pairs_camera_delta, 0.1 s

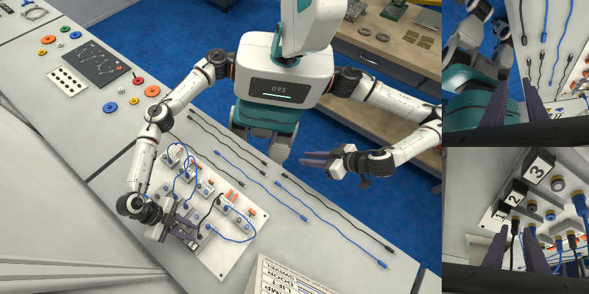R -98 302 779, 61 54 58, 28 -83 47, 28. L 326 44 853, -50 -2 87, -67 64 -37, 28. Base. Camera 1767, 0 -49 -87

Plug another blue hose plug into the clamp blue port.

R: position x=-10 y=-20 z=-20 rotation rx=+0.2 ry=-2.5 rz=-0.9 | L: position x=-32 y=-6 z=+7 rotation rx=+0.2 ry=-0.6 rz=+0.3 | base forward=+0 left=+0 turn_left=+0.0
